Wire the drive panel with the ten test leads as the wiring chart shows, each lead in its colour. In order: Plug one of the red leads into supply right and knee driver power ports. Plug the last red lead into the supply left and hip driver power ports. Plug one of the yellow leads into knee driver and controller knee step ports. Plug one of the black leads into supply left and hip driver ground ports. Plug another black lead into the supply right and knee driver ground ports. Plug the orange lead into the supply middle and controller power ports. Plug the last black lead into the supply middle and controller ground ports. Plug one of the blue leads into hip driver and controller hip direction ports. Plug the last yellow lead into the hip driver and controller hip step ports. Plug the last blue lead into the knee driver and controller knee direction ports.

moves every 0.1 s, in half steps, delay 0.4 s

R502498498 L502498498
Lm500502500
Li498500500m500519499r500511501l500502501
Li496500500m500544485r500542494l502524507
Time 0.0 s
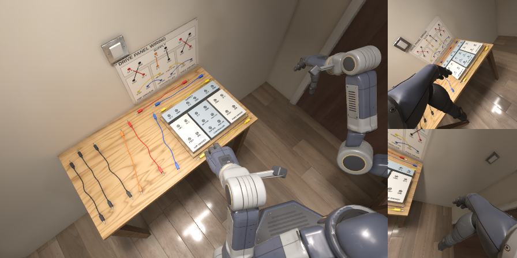C563 R596673385500600500475500597096t515488623i521606624m504606625r487607622l472604602e622677309 L516671299500600500525500403096t515512623i521394624m504394625r487393622l472396602e517684232

Li495500500m501556462r502564467l506554496
Li496500500m502543456r503553448l507562468
Lm502519467r502525453l504540454
Lr501504475l502513464
Lm501501493
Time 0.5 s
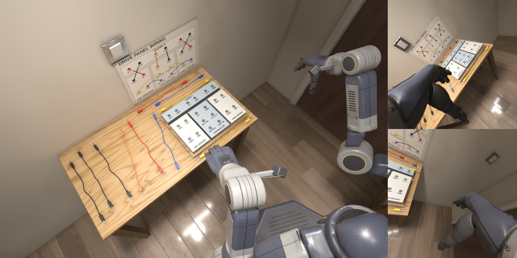C563 R596673385500600500475500597096t515488623i521606624m504606625r487607622l472604602e622677309 L516671299500600500525500403087t515512623i518395624m504426618r487420621l473409608e517684232

Lm500500496r500500498
Rm500498500 Lr500500498l501500498
Ri498500500m500481499r500489501l500498501
Ri496500500m500456485r500458494l502476507 Ll500500498
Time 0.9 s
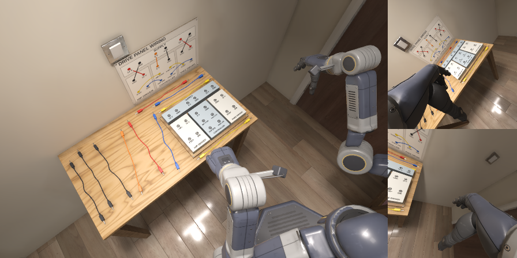C563 R596673385500600500475500597096t515488623i521606624m504606625r487607622l472604602e622677309 L516671299500600500525500403072t515512623i515395624m506456578r490460568l478461564e517684232

Ri495500500m502444462r502436467l506446496 Ll500500498
Rm502457456r503447447l507438468
Ri498500500m502481467r502475452l504460454
Rm501495486 Ll500500499
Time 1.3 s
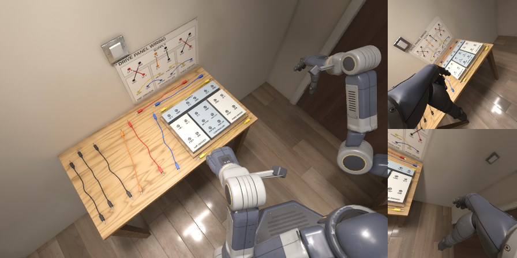C563 R596673385500600500475500597096t515488623i521606624m504602625r487605622l472604602e622677309 L516671299500600500525500403072t515512623i515395624m506456575r490460567l479461562e517684232

Rm500498493l501500485
Rm500500495r500500498l501500497
Rl501500498
R506498503502500498500
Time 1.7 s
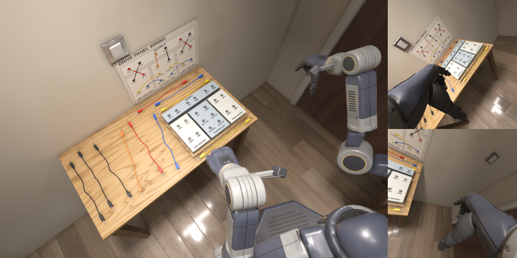C563 R596673385500600500475500597071t515488623i516604624m506544582r490539574l478538578e622677309 L516671299500600500525500403072t515512623i515395624m506456575r490460566l479461560e517684232

R508494512507500495500l500500498e510506512
R511492518512500492500l500500498e517512519
R514492525516498489500e522516524
R517492531519498485500e527516529
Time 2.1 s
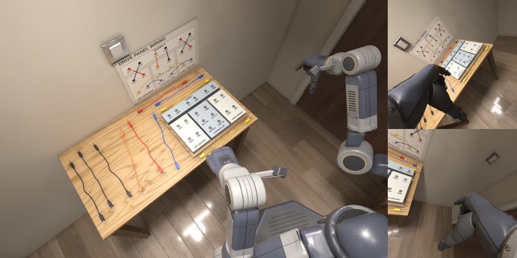C563 R596673385500600500475500597072t515488623i516605624m506544574r490540567l479539562e622677309 L516671299500600500525500403072t515512623i515395624m506456575r490460566l478461560e517684232

R518492536521498483500e532518534
R520498538522496480500e540522536
R520504538523496476500e546522539
R520512538521494471500e550524537
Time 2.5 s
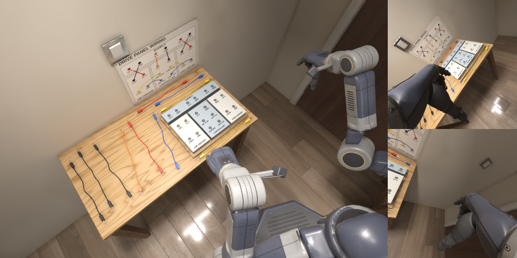C563 R599672390508599510474492596072t515488623i516605624m506544574r490540567l478539560e625679313 L516671299500600500525500403072t515512623i515395624m506456575r490460566l478461560e517684232

R522524538520492469500e554524536
R524536539518492469500e561524535
R524546535514492468500e561524531
R527558531510492467500e562522527
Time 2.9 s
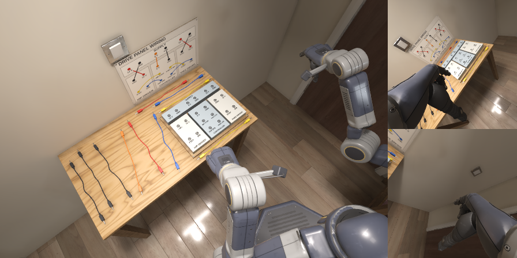C563 R603672399524593527469481593072t515488623i516605624m506544574r490540567l478539560e633684321 L516671299500600500525500403072t515512623i515395624m506456575r490460566l478461560e517684232

R530566528508490467500e561522521
R532570524506490468500e560520517
R533574518501492472500e554516514
R534574514499492473500e549514511
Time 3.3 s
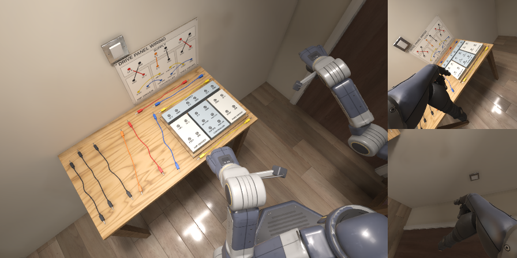C563 R608680408545580539458480589072t515488623i516605624m506544574r490540567l478539560e646689328 L516671299500600500525500403072t515512623i515395624m506456575r490460566l478461560e517684232

R533570510498492477500e546514506
R532564506497494481500e538510505
R530552505497496485500e530506503
R524542502496498489500e522506502
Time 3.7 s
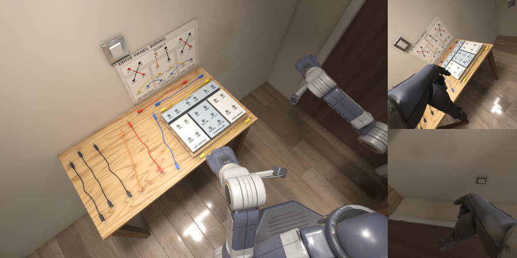C563 R615696414560567545449488585072t515488623i516605624m506544574r490540567l478539560e659694332 L516671299500600500525500403072t515512623i515395624m506456575r490460566l478461560e517684232

R516526499497498491500e514504500
R509512497e506502499
R504502499e502500500
hold
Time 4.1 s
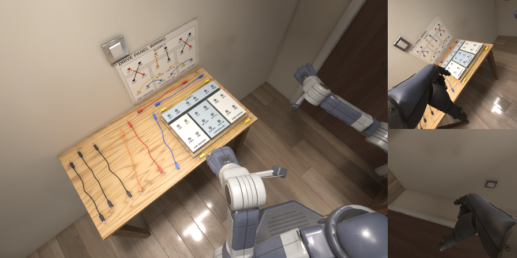C563 R621708415566559546445497583072t515488623i516605624m506544574r490540567l478539560e668696333 L516671299500600500525500403072t515512623i515395624m506456575r490460566l478461560e517684232

hold
hold
hold
hold
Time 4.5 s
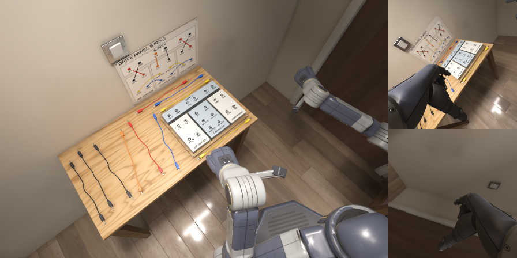C563 R623712416568557546444500583072t515488623i516605624m506544574r490540567l478539560e670697333 L516671299500600500525500403072t515512623i515395624m506456575r490460566l478461560e517684232

R505498497
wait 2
R502498498
hold
Lt500498501i500506502
L508508503502498502500t500490502i500516502e506504491
L513520508503496505500t500488501e510508475
L522538516507492507500t500487501i500511500e520518465
L530556524512488510500t500491500i500508499e534538469
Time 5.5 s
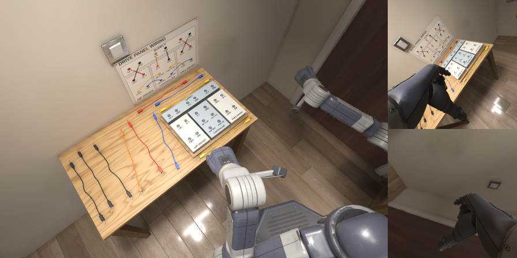C563 R624712415568557546444500583072t515488623i516605624m506544574r490540567l478539560e670697333 L516671299500600500525500403072t515512623i515395624m506456575r490460566l478461560e517684232

L535566531514486511500i500510499
L537570533514486511500t500497498i500511500
L537570533514486513500t500492499i500512500
L537570531514486513500t500489500i500512500
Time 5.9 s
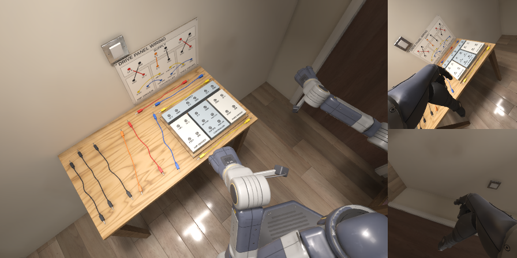C563 R624712415568557546444500583072t515488623i516605624m506544574r490540567l478539560e670697333 L518676302497600502528503404053t515501625i515411626m506456575r490460566l478461560e519686227

L534566528514486513500t500489500i500512500e598580507
R502498498 L532562528512486512500t500489500i500505500e610574508
L530558526510488512500t500490500i500505500e610556499
L526550523510490510500t500490500e584530485
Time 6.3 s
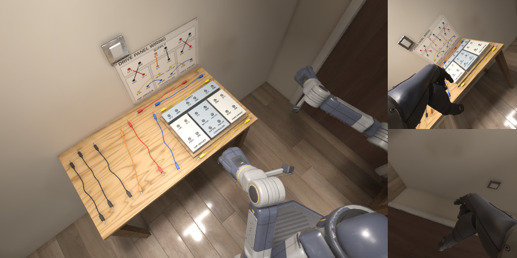C563 R624712415568557546444500583072t515488623i516605624m506544574r490540567l478539560e670697333 L525692309488599511537515408039t515494624i515423625m506456575r490460566l478461560e531701226

L524546523510490510500t500499500i500502500e538502468
L523542518507492507500t500495499i500508498m500500498r500499499l501500499e514492468
L518534513505494505500t500498500i500501500m500500499r500499500l501500500e510494479
L513520508t500493499i500506499r500500499l500500499e504498489
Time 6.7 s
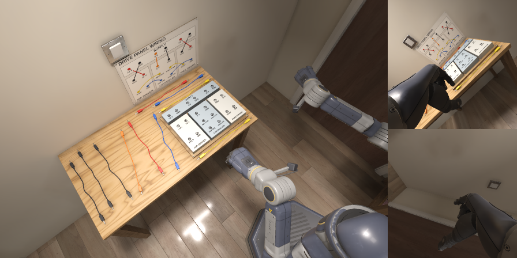C563 R624711415568557546444500583072t515488623i516605624m506544574r490540567l478539560e670697333 L531706316478596519544527415021t515480624i516433626m506456575r490460566l478461560e554716226

L508508503502500502500t500498500i500496501m500500501r500500501l500500501e503498496
Lt500497499i500502499r500501500l500499500
Lt499500501i499496501r500500501
hold
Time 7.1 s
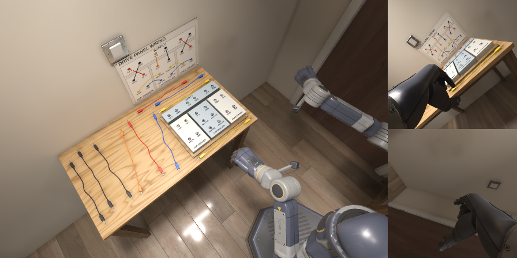C563 R624711415568557546444500583072t515488623i516605624m506544574r490540567l478539560e670697333 L535715321471593523548535420012t515475624i516439625m506456573r490460566l479461559e560716220

Lt500500501
Ll500501500
L503498496
hold
L503498496
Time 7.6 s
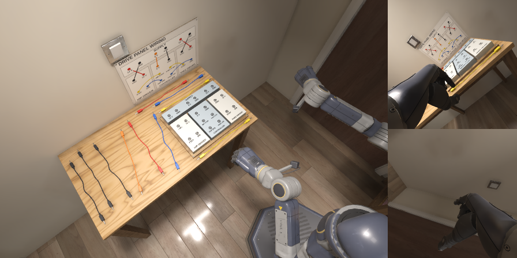C563 R624711415568557546444500583072t515488623i516605624m506544574r490540567l478539560e670697333 L536716322471593524548536420010t515471624i515437625m506456574r490460566l479460559e561716219

hold
hold
hold
L504500499
L506504499498500498500
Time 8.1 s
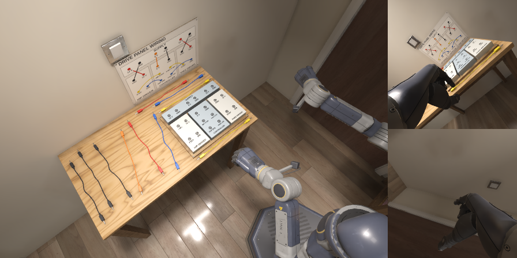C563 R624711415568557546444500583072t515488623i516605624m506544574r490540567l478539560e670697333 L536716321471593524548536420010t515471625i515436626m506456574r490460566l478461559e560715219

L509510497e511506506
L513516498499498496500e518508503
L516520499497498493500e519508505
L520522500495500493500e523508508
L524526502495500491500e529510509
L528528505496500489500e530512512
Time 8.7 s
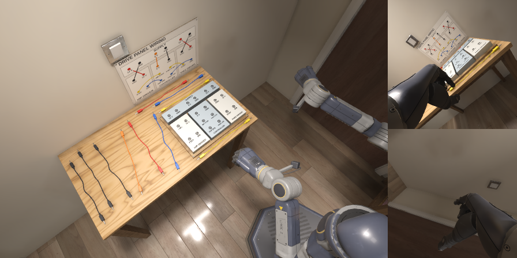C563 R624711415568557546444500583072t515488623i516605624m506544574r490540567l478539560e670697333 L537717321472593523548535420010t515471625i515436626m506456574r490460566l478461559e561716219

L531526508496500489500e532514516
L536524513498502489500e535514520
L540522517498502489500e536516525
L541518522498502489500e535516531
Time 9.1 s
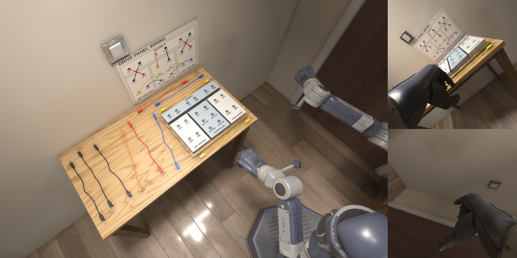C563 R624711415568557546444500583072t515488623i516605624m506544574r490540567l478539560e670697333 L541721321476595520551530419010t515471625i515436626m506456574r490460566l478461559e566717220

L542512528500502490500e534514535
L543506532502502490500e532514538
L542500538504502491500e527512541
L539494544505504493500e520512546
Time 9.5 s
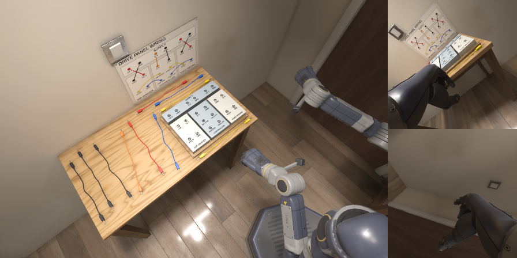C563 R624712415568557546444500583072t515488623i516605624m506544574r490540567l478539560e670697333 L549728324485597518552523418010t515471625i515436626m506456574r490460566l478461559e573720224

L535488545505504497500e515510551
L530482548506504499500e509510554
L524474549508504501500e500506555
L516472548507504505500e494504556
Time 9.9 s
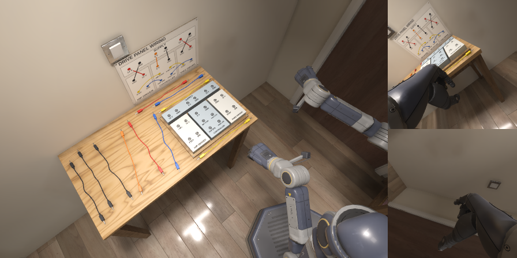C563 R624711415568557546444500583072t515488623i516605624m506544574r490540567l478539560e670697333 L558730332492598519553520418010t515471625i515436626m506456574r490460566l478461559e580723232

L510470546506504509500e486502554
L500468545506502513500e476500553
L495470540503502515500e469496549
L488472534503502519500e464494544
